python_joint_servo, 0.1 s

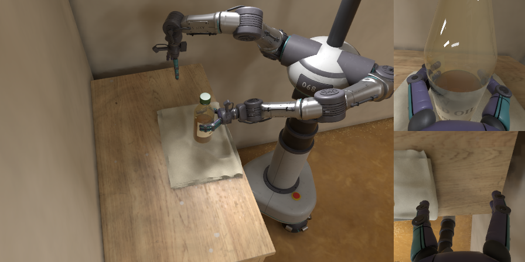R joints 136 5 -69 82 -140 74 -121, 273 -449 1015, 2 -7 -100, -67 -74 4, 83, tips 0 -50 96, 8 50 97, -8 49 97. L joints 100 -23 64 62 -5 34 35, 412 -257 991, 66 -75 -6, -75 -66 0, 51, tips 0 31 95, 8 -31 97, -8 -31 97. Torso joints 267. Camera 1003 78 1790, -54 -32 -78, -51 86 0
right.servo_j([2.382, 0.092, -1.212, 1.440, -2.451, 1.289, -2.112])
right.gripper.move(0.083)
right.move_thumb(0.000, -0.050, 0.096)
right.move_index(0.008, 0.050, 0.097)
right.move_middle(-0.008, 0.049, 0.097)
left.servo_j([1.739, -0.393, 1.111, 1.081, -0.082, 0.590, 0.603])
left.gripper.move(0.051)
left.move_thumb(0.000, 0.031, 0.095)
left.move_index(0.008, -0.031, 0.097)
left.move_middle(-0.008, -0.031, 0.097)
torso.move(0.267)

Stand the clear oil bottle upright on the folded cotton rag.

right.move_middle(-0.008, 0.049, 0.096)
left.servo_j([1.741, -0.392, 1.111, 1.083, -0.080, 0.590, 0.602])
left.gripper.move(0.036)
left.move_thumb(0.000, 0.000, 0.086)
left.move_index(0.008, -0.002, 0.090)
left.move_middle(-0.008, -0.002, 0.090)
